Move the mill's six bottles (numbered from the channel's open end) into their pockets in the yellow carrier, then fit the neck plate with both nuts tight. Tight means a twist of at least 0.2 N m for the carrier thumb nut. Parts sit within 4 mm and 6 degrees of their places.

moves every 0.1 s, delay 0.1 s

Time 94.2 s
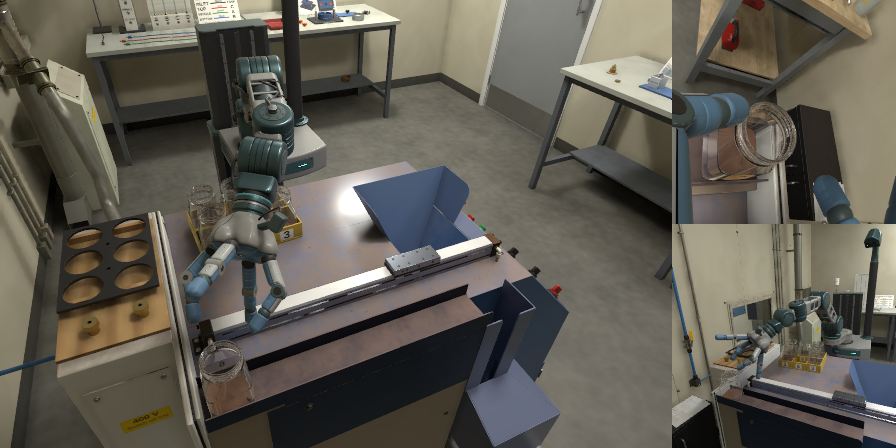C538 R460627354485554418402500518074t500453657i624500638m500547657r376500638e460583478

R498509492
R497514488
R496517486
R496518485
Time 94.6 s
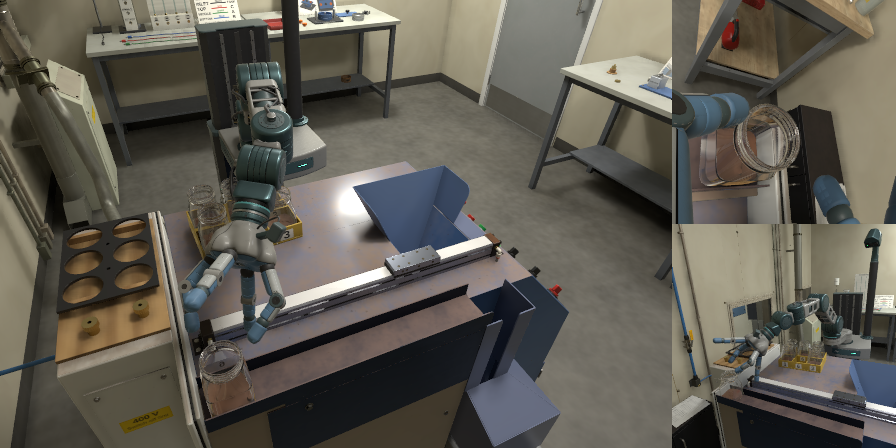C538 R459630351485555418402500519074t500453657i624500638m500547657r376500638e460586475

R496518485
R497515487
R498511491t500505500m500496500
R499505495
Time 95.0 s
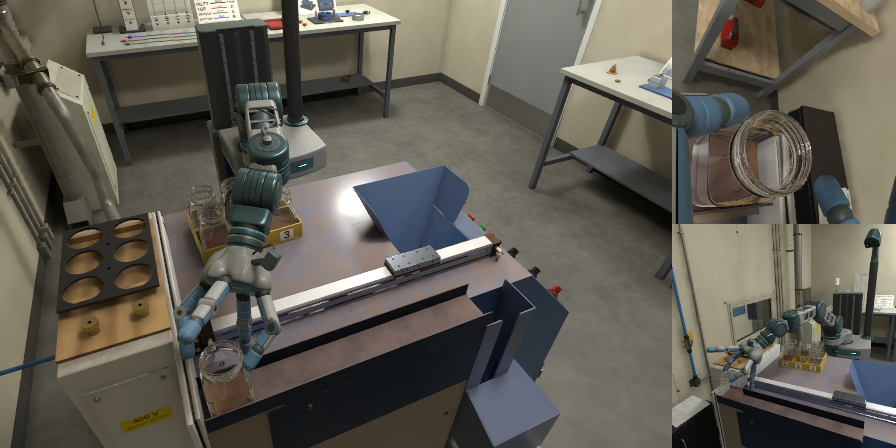C538 R458637345485555418402500519074t500453657i624500638m500547657r376500638e459595470

Rt500505500m500496500
R500500499t500504500m500496500
Rt500499500m500496500
Rm500496500
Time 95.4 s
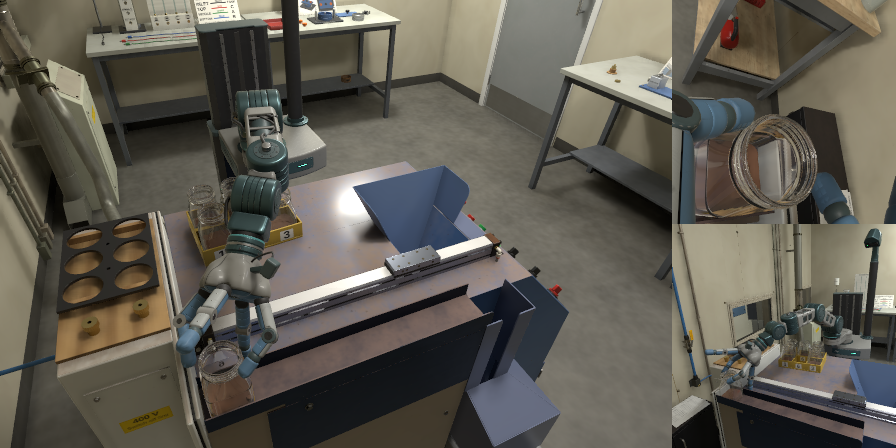C538 R458639344485554418402500518063t500459657i624500638m500541657r376500638e459598468

Rt500498500m500496500
R500499500m500496500
Rm500496500
Rm500496500
Rm500500501
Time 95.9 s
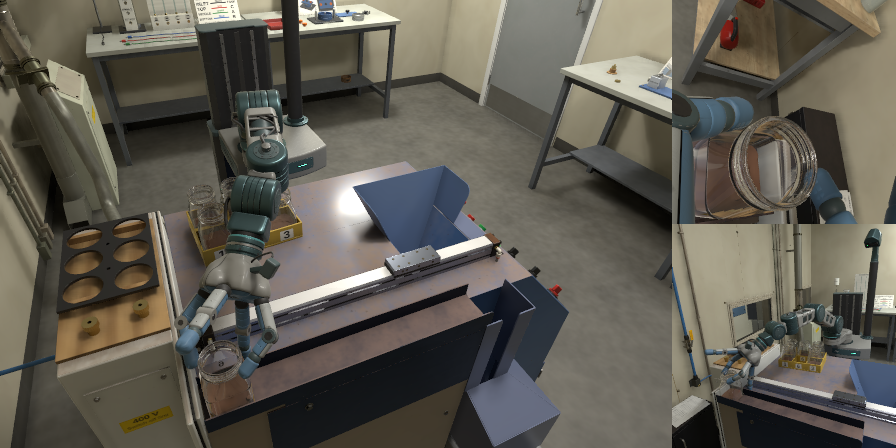C538 R457638344485554418402500518060t500457657i624500638m500537657r376500638e459598468

Rt500504499i499500501m500496499r501500501
Rt500508498i496500504m500490497r504500503
Rt500510498i493500506m500486495r507500506
R500497501t500508498i493500506m500488496r507500506
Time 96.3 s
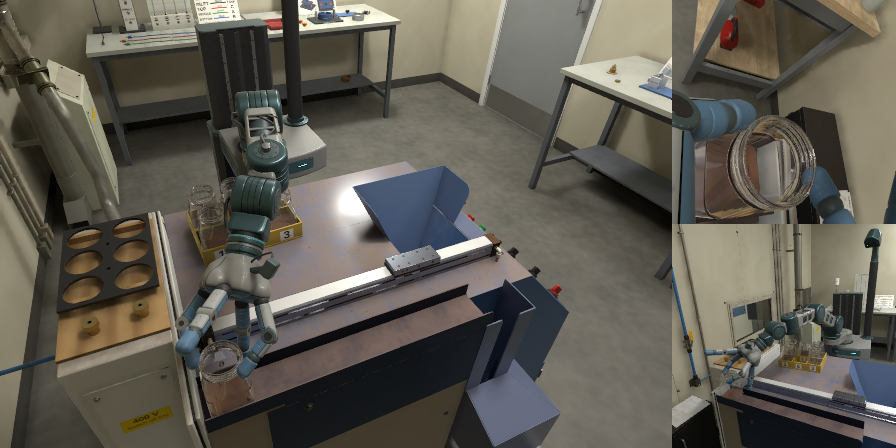C538 R457639344485554418402500518055t500460657i622500640m500534657r379500640e459598468

R501490502i493500505m500488496r507500505
R501479503i493500505r507500505
R501468506i493500505m500489496r507500505
R497467516501500500500t500506499i493500505r507500505
